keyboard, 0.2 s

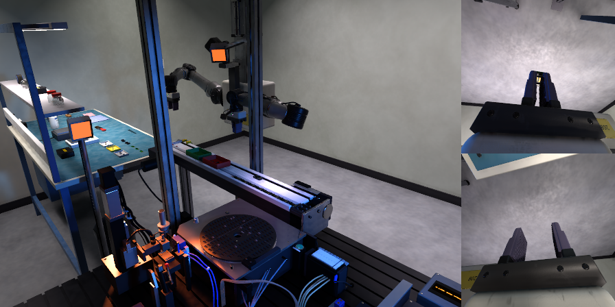R -397 516 2145, 0 100 0, -64 0 77, 47. L 11 528 1653, 0 100 0, -63 0 77, 9. Base. Camera 771, -2 37 93, 100 4 0

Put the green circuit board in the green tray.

L> x1 B 1 -39 0.0
